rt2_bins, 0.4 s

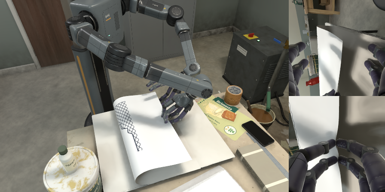R 618 -295 108, -50 -45 -74, 55 49 -68, 0, tips 22 -10 175, 22 7 174, -22 9 174, -22 -8 174. L 488 -152 115, -60 -68 -43, 28 32 -90, 140, tips 22 79 176, 22 -80 176, -22 -80 176, -22 79 176. Camera 925 -1021 967, -38 64 -66, 88 47 -5

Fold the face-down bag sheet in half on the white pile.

0 154 153 112 128 128 128 255 128 128 128 128 128 128 128 128 128 128 128 128 128 129 128 128 128 128 13 128 128 128 128 128 128 128 128 128 128 128 127
